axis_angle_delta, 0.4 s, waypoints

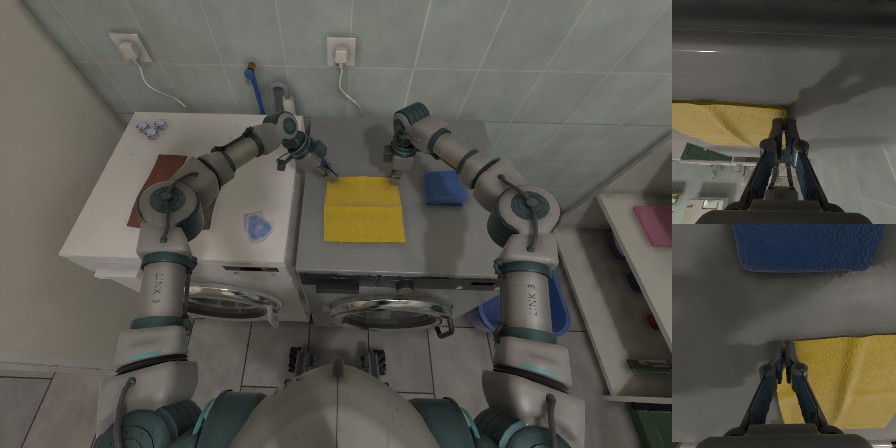R 660 -155 869, 0 0 -100, -100 0 0, 2. L 659 28 879, -1 -57 -82, 100 -1 0, 3. Base. Head 2 61. Camera 123 2 1557, 49 2 -87, 3 -100 0

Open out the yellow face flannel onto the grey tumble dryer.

right position: -7.7 0.4 8.6; rotation: 0.14 0.51 -0.85 0.1; gripper: 0.0
left position: -8.2 0.5 7.6; rotation: 0.16 -0.41 0.90 0.1; gripper: 0.5
base: 0.0 0.0 0.0
